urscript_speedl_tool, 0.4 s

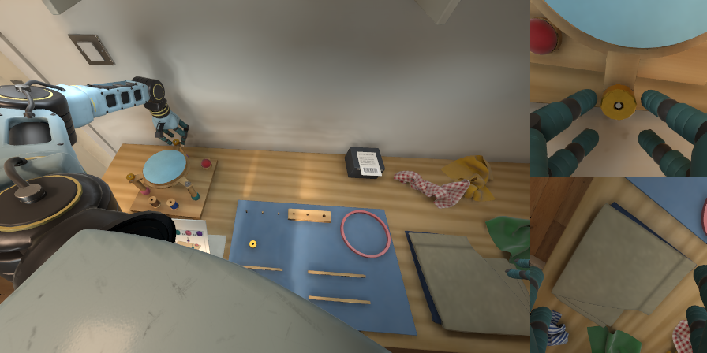R 542 436 5, 0 100 0, -52 0 85, 112, tips 19 -66 131, 19 66 131, -19 66 131, -19 -66 131. L -345 581 549, 0 100 7, -100 0 -2, 33, tips 19 25 131, 19 -24 131, -19 -24 131, -19 24 131. Base. Head 29 57. Camera 718, 0 84 54, 100 0 0

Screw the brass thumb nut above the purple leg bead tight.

speedl(in_tool([0.000, 0.000, 0.000, 0.00, 0.00, 0.00]), a=5) # right
rq_move(0) # right
set_thumb([0.000, 0.000, 0.000]) # right
set_index([0.000, 0.000, 0.000]) # right
set_middle([0.000, 0.000, 0.000]) # right
set_ring([0.000, 0.000, 0.000]) # right
speedl(in_tool([0.007, 0.023, -0.001, -0.10, 0.00, -1.41]), a=5) # left
rq_move(180) # left
set_thumb([0.000, 0.000, 0.000]) # left
set_index([0.000, 0.000, 0.000]) # left
set_middle([0.000, 0.000, 0.000]) # left
set_ring([0.000, 0.000, 0.000]) # left
set_base([0.000, 0.000, 0.000])
set_head([0.00, 0.00])
